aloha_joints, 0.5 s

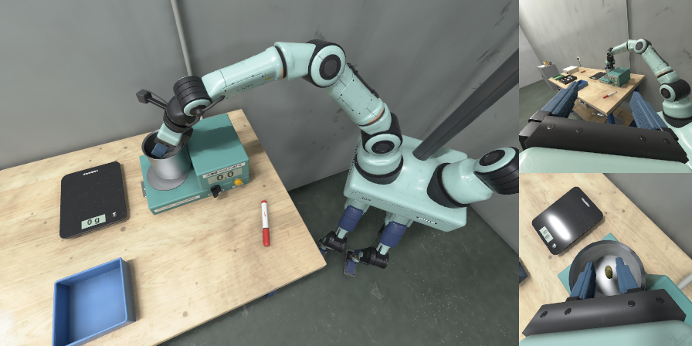R joints 75 21 33 64 139 -50 38, 270 -742 137, 15 -54 -83, -96 -26 0, 38. L joints -16 -3 -23 98 64 94 53, 299 107 366, -2 -100 -7, -93 4 -37, 94. Torso joints 307. Camera 578 -342 663, -53 -18 -83, -38 93 4
[-0.272, -0.055, -0.394, 1.719, 1.117, 1.647, 0.928, 1.00, 1.301, 0.368, 0.579, 1.112, 2.421, -0.877, 0.665, 0.40, 0.307]

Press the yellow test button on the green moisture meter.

[-0.271, -0.054, -0.395, 1.718, 1.117, 1.648, 0.928, 1.00, 1.281, 0.242, 0.595, 1.164, 2.443, -0.968, 0.702, 0.40, 0.307]
